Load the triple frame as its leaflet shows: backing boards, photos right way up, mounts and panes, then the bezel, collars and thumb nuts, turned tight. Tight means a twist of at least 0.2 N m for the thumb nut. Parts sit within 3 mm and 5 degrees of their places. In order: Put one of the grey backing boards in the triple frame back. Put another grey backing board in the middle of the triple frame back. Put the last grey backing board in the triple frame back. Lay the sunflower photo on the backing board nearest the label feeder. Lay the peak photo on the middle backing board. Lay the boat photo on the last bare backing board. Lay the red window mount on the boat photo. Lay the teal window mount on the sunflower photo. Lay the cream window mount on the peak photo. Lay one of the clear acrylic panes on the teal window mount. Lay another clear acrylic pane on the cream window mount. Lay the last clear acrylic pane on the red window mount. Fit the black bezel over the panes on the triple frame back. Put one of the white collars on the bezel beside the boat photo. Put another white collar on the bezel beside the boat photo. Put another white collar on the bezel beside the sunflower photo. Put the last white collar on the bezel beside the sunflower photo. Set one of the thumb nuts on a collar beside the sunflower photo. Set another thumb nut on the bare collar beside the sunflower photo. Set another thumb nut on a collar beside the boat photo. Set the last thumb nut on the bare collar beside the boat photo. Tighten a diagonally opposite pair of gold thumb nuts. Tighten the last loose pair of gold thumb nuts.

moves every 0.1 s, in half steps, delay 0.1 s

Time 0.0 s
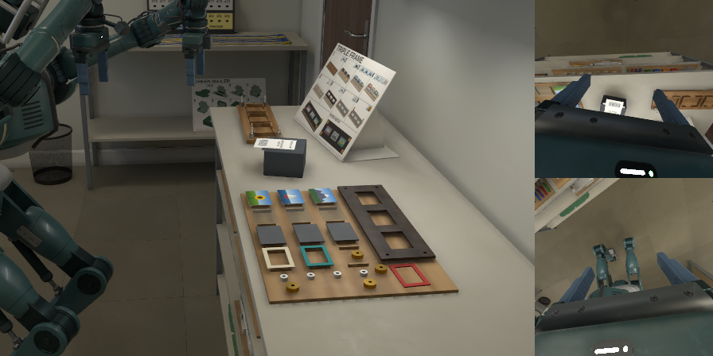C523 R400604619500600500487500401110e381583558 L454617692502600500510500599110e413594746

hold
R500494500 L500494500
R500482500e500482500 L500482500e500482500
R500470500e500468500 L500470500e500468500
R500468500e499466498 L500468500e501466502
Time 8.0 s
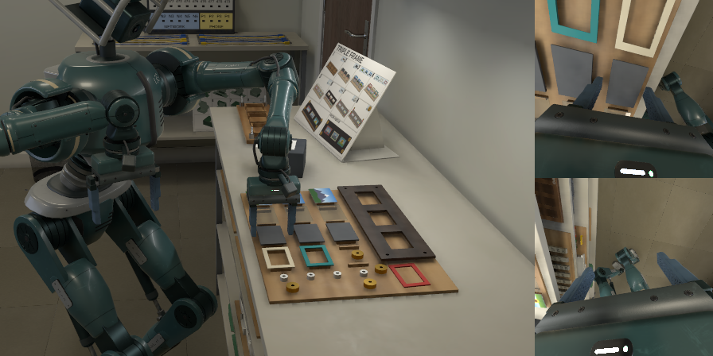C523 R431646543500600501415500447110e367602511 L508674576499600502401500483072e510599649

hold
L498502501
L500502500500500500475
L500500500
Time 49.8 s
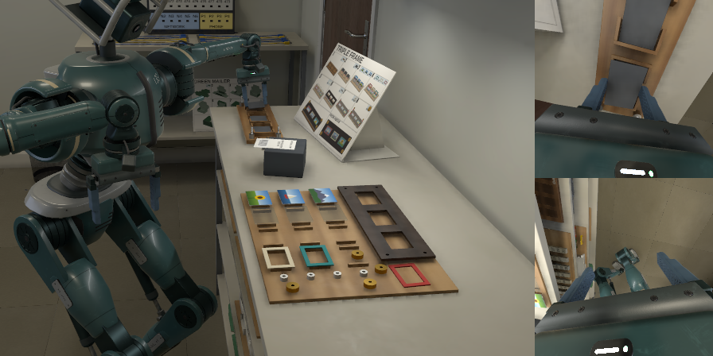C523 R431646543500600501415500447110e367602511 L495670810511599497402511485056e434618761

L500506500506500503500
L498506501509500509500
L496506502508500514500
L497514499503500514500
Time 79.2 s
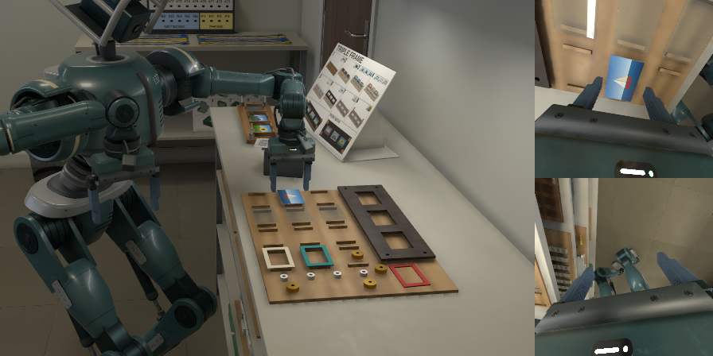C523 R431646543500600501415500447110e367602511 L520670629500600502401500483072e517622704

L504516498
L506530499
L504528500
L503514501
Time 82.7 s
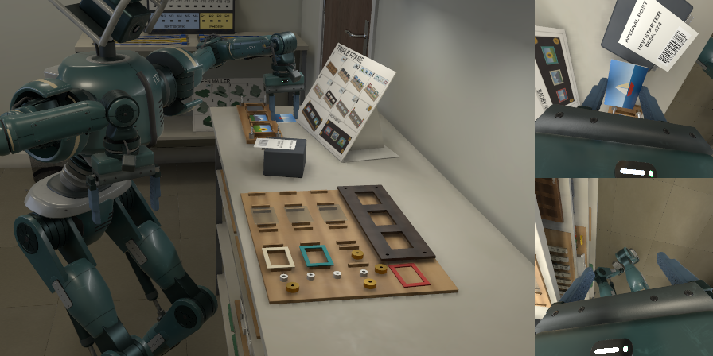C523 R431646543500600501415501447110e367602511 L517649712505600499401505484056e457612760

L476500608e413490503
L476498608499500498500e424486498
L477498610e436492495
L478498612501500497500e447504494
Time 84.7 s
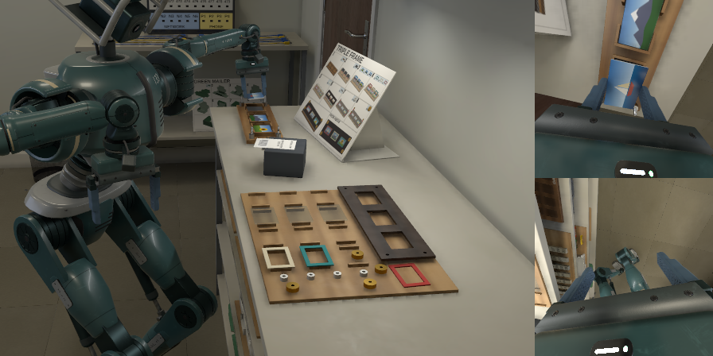C523 R431646543500600501415501447110e367602511 L494663810511599496402510486056e434614761

L504528500e502516499
L502510499
hold
hold
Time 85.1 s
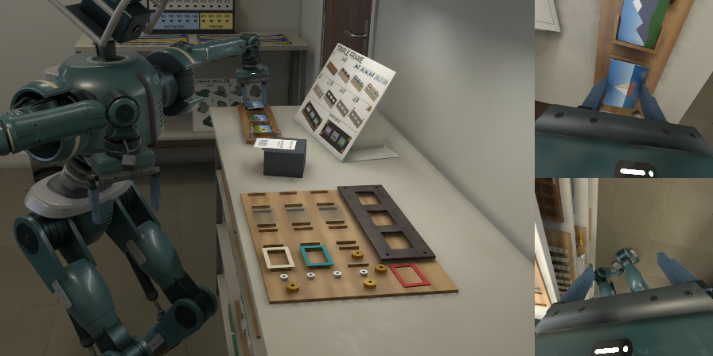C523 R431646543500600501415501447110e367602511 L495670810511599497402510486056e434618761

hold
L502502499
L503504501
L503506501
L499506503504500500500
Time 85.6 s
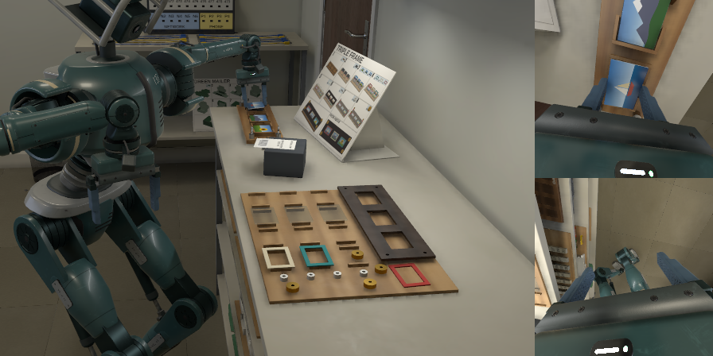C523 R431646543500600501415500447110e367602511 L495671810511599497402510486056e434618761

L497506504508500502500
L496506502508500507500
L497508499507500512500
L499510498503500514500
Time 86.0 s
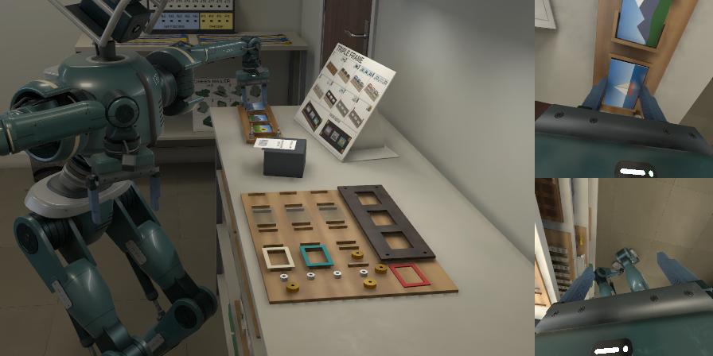C523 R431646543500600501415500447110e367602511 L495672811509600501401509486056e434618761

L500512500500500513500
L500508500498500510500
L500504500
L500500500500500500500
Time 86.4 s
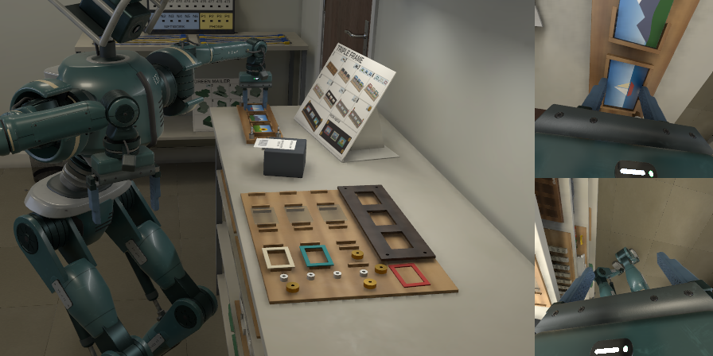C523 R431646543500600501415500447110e367602511 L495674811499600502401500486056e437617761

hold
L500500500500500500515
L500500500500500500508
hold
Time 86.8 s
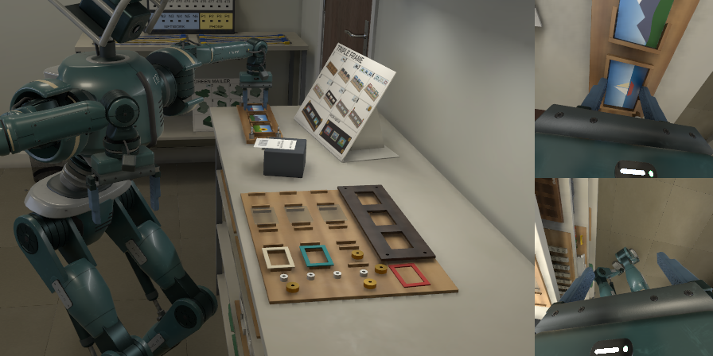C523 R431646543500600501415500447110e367602511 L495674811499600502401500486062e437617761

hold
L500496500
L498470501
L497442495
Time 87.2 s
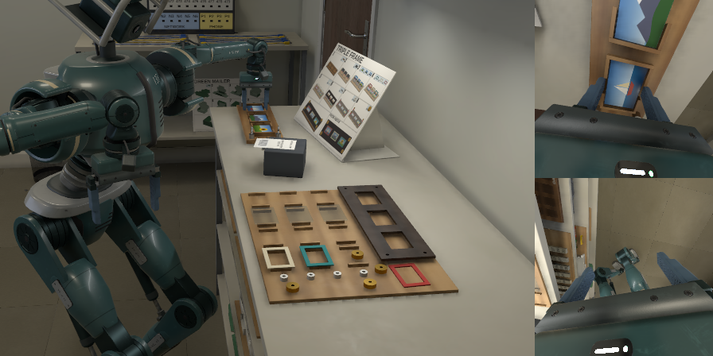C523 R431646543500600501415500447110e367602511 L495674811499600502401500486064e437616761

L488434470e469480496
L481444442e443490492
L473468428
L472488427
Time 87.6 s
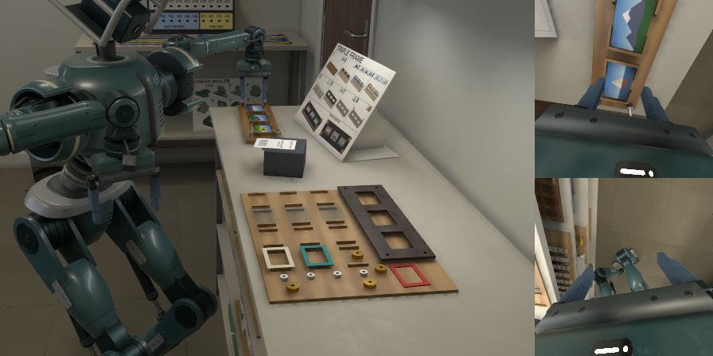C523 R431646543500600501415500447110e367602511 L492662805499600502401500486064e431613761

L483500450
L494502480
hold
hold
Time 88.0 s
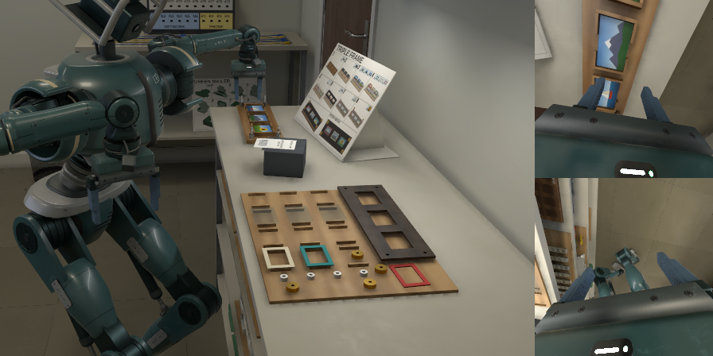C523 R431646543500600501415500447110e367602511 L488660795499600503401500486064e422612759

hold
hold
B501498497
B507493489
B516486477
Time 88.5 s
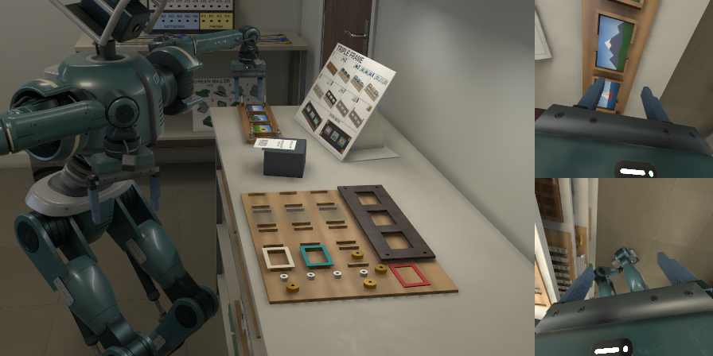C523 R431646542500600501415500447110e367602511 L489661794499600502401500486064e423612759

B525478465
B530471455
B534466448
B537464444
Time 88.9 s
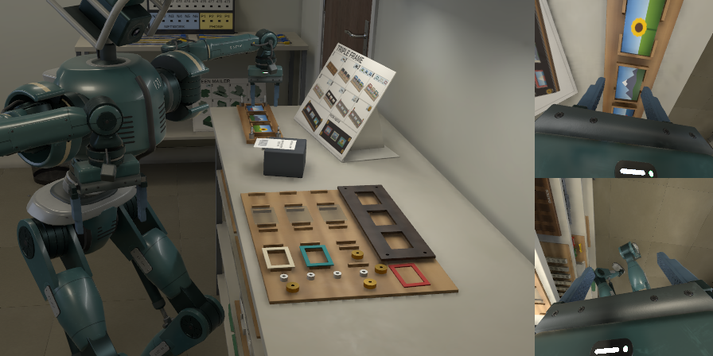C523 R425646529500600500411500455110e358601503 L506661774500600502400500496064e437612744

B538464444
B536466446
L498500501 B531470452
B526476461
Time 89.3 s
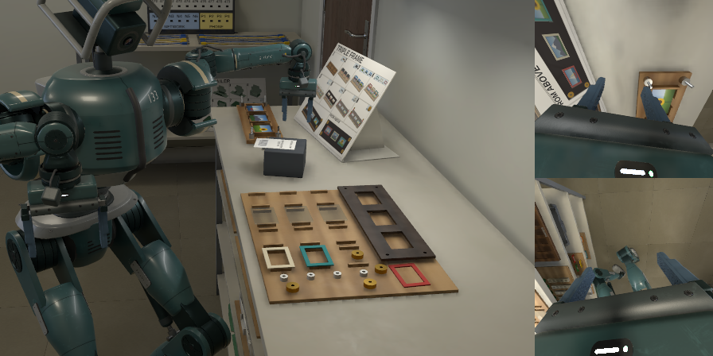C523 R411646505500600501405501470110e341602491 L531660734500600502401499512064e458612717

B519482471
B511490484
hold
R499498503498500501500
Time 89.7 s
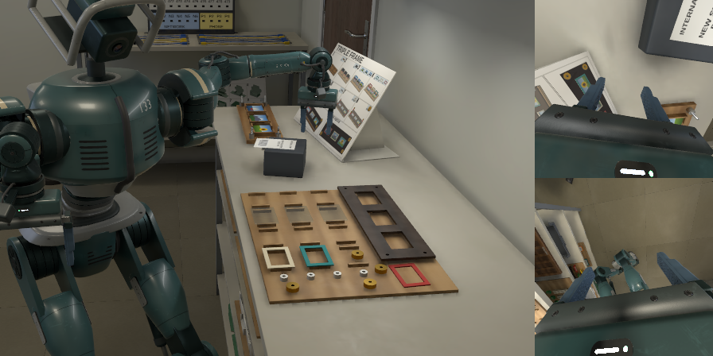C523 R402646493500600501402501479110e331602486 L541660711500600503402499521064e467612700

hold
hold
hold
hold
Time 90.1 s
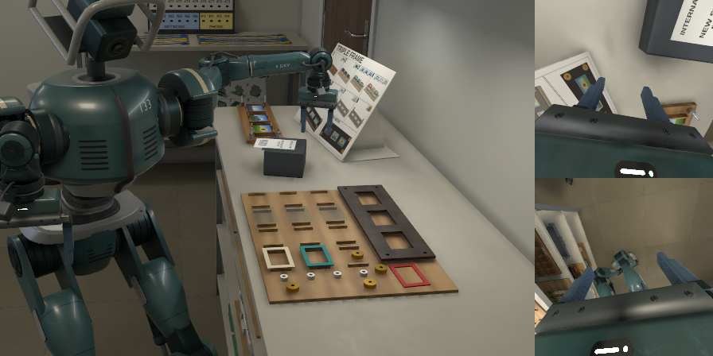C523 R402646494500600500402500479110e331601486 L541661712500600502402500520064e467612700

L501468497
L503438485500500500508
L512438450500496500500
L520458414500494500500e521488498
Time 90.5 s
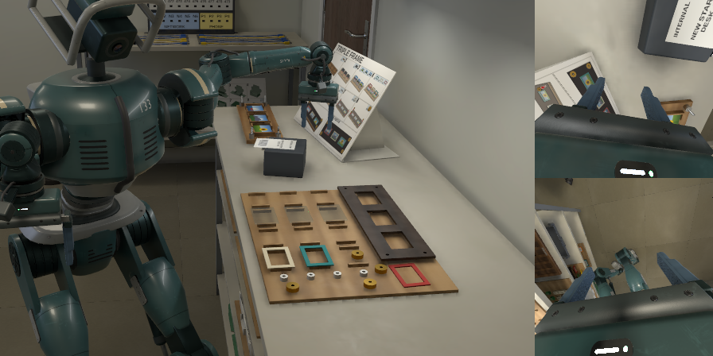C523 R402646494500600500402500479110e331601486 L541654710500600502402500520069e467610700

L526480396500492500500e526500498
L525494389500492500500e532504496
L525504389500492500500
L525506389498492501500e541486492
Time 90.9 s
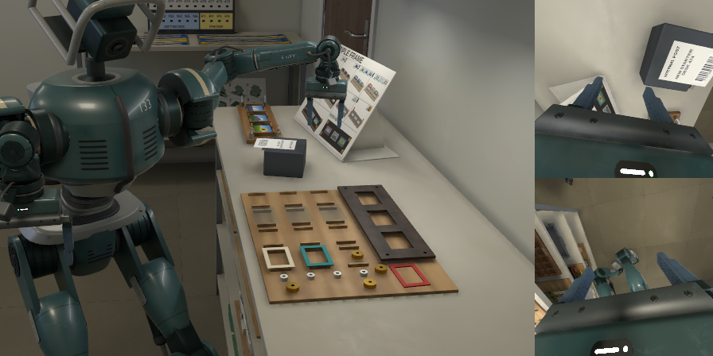C523 R402646494500600500402500479110e331601486 L546649690500600503401500515072e472608699

L525504389498492501500e545468487
L526500387498492501500e555478484
L527500386500492500500e567496480
L526500384499490498500
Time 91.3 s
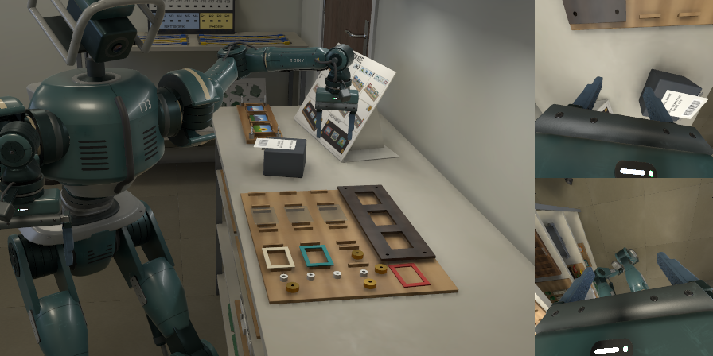C523 R402646494500600500402500479110e331601486 L551649667500600503400499509072e482604696

L527500381499490498500
L529500380498492501500
L530504382498492501500
L531506384500492500500
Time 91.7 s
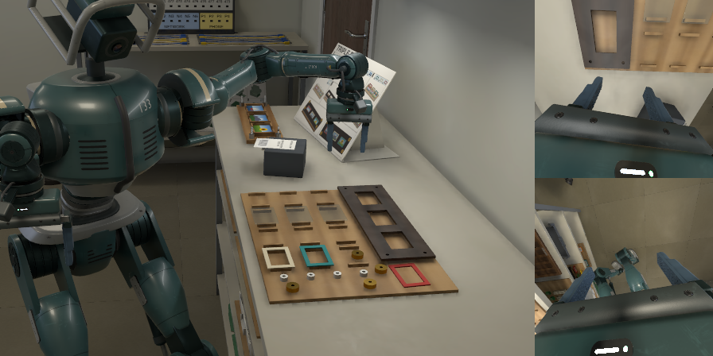C523 R402646494500600500402500479110e331601486 L556649642500600502400500503072e499605689

L533504387499492498500
L533500387499492498500
L528498392500492500500
L525498389500492500500
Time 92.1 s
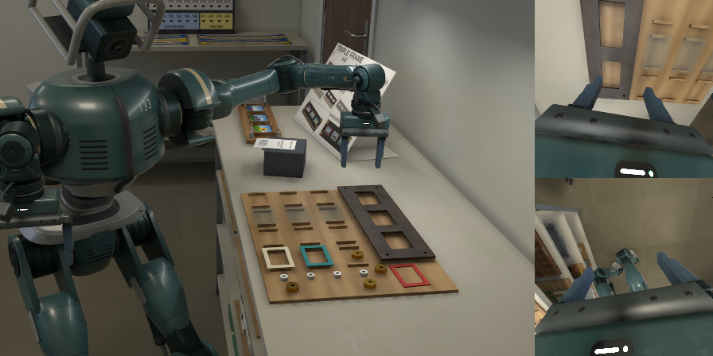C523 R402646494500600500402500479110e331601486 L562650618500600502400500497072e517609676

L523498390499492498500
L525498389499492498500e556520406
L526498388500492500500e550512398
L528496387499492498500
